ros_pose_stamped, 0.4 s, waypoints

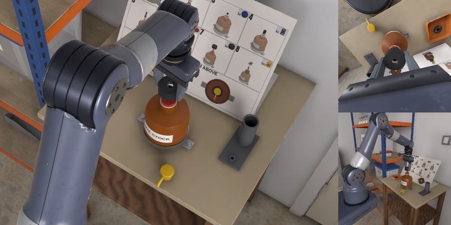R 548 -92 936, 1 0 -100, 39 92 0, 51. Camera -127 -230 1910, 53 10 -84, 28 -96 6
pose: {position: {x: 0.5480, y: -0.0916, z: 0.9363}, orientation: {x: 0.199, y: 0.980, z: 0.001, w: 0.003}}
gripper: {position: 0.0510}

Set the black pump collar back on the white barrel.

pose: {position: {x: 0.5477, y: -0.0915, z: 0.9259}, orientation: {x: 0.199, y: 0.980, z: 0.001, w: 0.004}}
gripper: {position: 0.0377}
